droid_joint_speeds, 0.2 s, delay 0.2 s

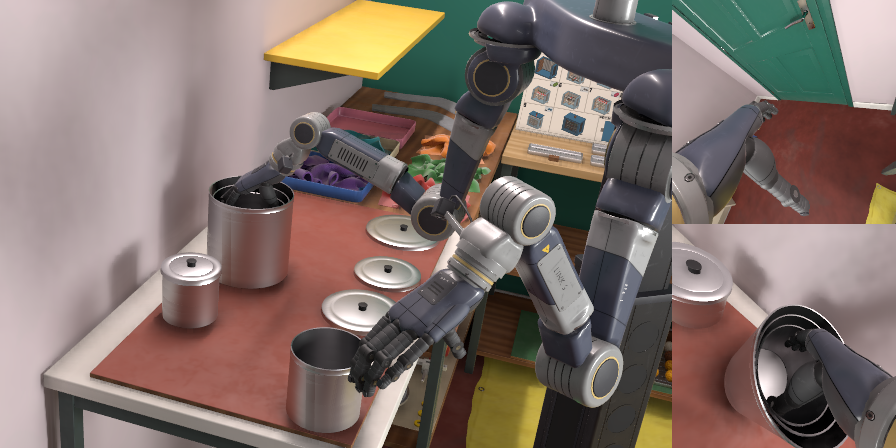R joints 46 18 -4 89 8 -74 -13, 437 -490 128, -6 2 -100, 87 -49 -6, 89, tips 13 1 124, 20 104 123, 4 107 122, -12 112 118, -27 108 100. L joints 34 27 -17 118 12 -107 2, 455 301 301, 0 0 -100, -98 -19 0, 96, tips 15 29 113, 21 -123 113, 4 -123 114, -13 -124 111, -29 -119 91. Torso joints 728. Base. Camera 896 1106 910, -34 -84 -42, -94 33 9

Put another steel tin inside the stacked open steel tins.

[0.03, -0.05, 0.03, 0.03, 0.08, 0.08, -0.05, 0.09, 0.000, -0.130, -0.015, 0.005, 0.059, -0.012, 0.000, 0.028, -0.005, 0.000, 0.000, 0.000, 0.000, -0.011, 0.004, 0.00, 0.00, 0.00, 0.00, 0.00, 0.00, 0.00, 0.00, 0.000, 0.000, 0.000, 0.000, 0.000, 0.000, 0.000, 0.000, 0.000, 0.000, 0.000, 0.000, 0.000, 0.000, 0.000, 0.000, 0.000, 0.000, 0.00]
